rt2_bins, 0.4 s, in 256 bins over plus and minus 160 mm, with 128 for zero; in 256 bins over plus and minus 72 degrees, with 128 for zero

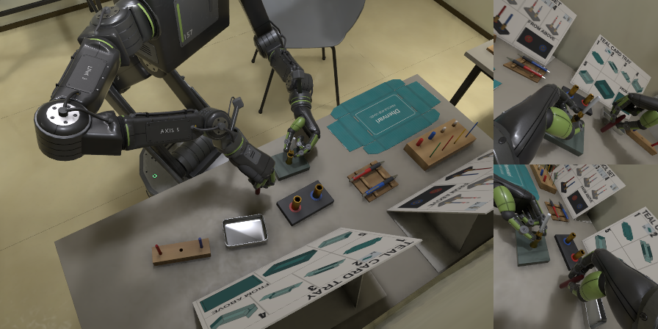R 466 -215 819, 5 -1 -100, 96 28 4, 4, tips 15 36 124, 23 55 125, 6 56 124, -10 43 56, -22 42 51. L 483 -76 807, 1 -95 -31, -100 0 0, 6, tips 15 -31 124, 15 -62 125, 6 -43 74, -10 -40 66, -21 -39 59. Base. Camera 714 -633 1640, -31 45 -84, 80 60 3

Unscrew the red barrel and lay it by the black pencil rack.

0 128 128 127 128 128 127 255 128 128 128 128 128 128 128 128 128 128 128 128 128 128 128 128 128 128 128 128 128 237 128 128 128 128 128 128 128 128 128 128 128 128 128 128 128 128 128 128
